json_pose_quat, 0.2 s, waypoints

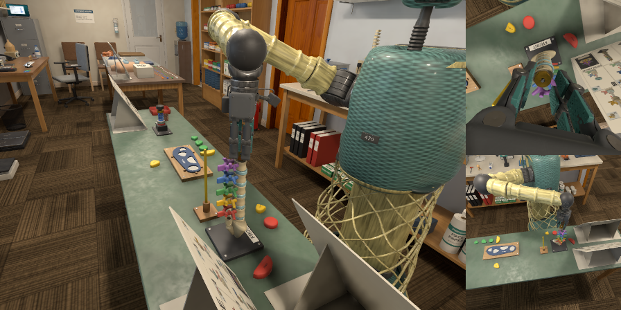R 701 -94 1040, 0 0 -100, 75 67 0, 34. Base. Camera 1103 365 1316, -57 -70 -44, -78 62 3
{"arm": {"position": [0.701, -0.094, 1.040], "rotation": [0.001, -0.409, -0.912, -0.001], "gripper": 0.034}, "base": [0.000, 0.000, 0.000]}

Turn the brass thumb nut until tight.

{"arm": {"position": [0.701, -0.094, 1.039], "rotation": [0.001, -0.198, -0.980, -0.001]}}
